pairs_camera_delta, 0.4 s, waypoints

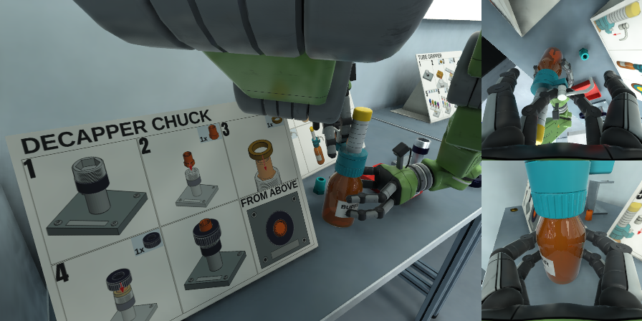R 219 72 604, -98 22 -4, -14 -46 88, 61, tips 18 -39 147, 18 38 146, -18 38 146, -18 -39 146. L 187 -53 581, 20 89 42, 4 -43 90, 126, tips 18 74 146, 18 -74 147, -18 -12 149, -18 14 149. Base. Camera 402, 3 -89 -46

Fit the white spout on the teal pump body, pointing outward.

R: position x=+0 y=+0 z=+0 rotation rx=+0.0 ry=+0.1 rz=+0.1 grip=-15 thumb thumb_x=+0 thumb_y=+25 thumb_z=-6 index index_x=+1 index_y=-38 index_z=-12 middle middle_x=+1 middle_y=-38 middle_z=-12 ring ring_x=+1 ring_y=+38 ring_z=-11 | L: position x=-1 y=+5 z=+3 rotation rx=+0.0 ry=-0.4 rz=+0.3 thumb thumb_x=+0 thumb_y=+0 thumb_z=+0 middle middle_x=+0 middle_y=+13 middle_z=-4 ring ring_x=+0 ring_y=-13 ring_z=-4
